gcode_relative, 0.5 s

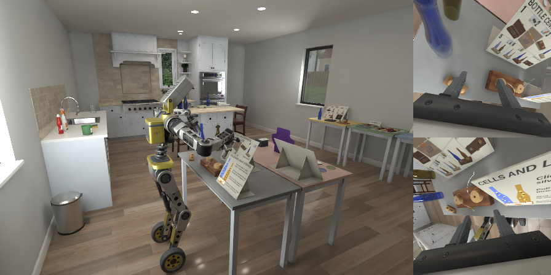R 389 -241 250, 15 55 -82, 0 -83 -56, 51. L 417 324 285, 45 -26 -85, 8 -94 33, 67. Base. Camera -366 -1578 777, 40 88 -26, 91 -42 0

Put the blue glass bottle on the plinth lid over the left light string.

T2 G91 G1 X30.7 Y88.6 Z54.1 A18.5 B-19.5 C13.1 S70.2
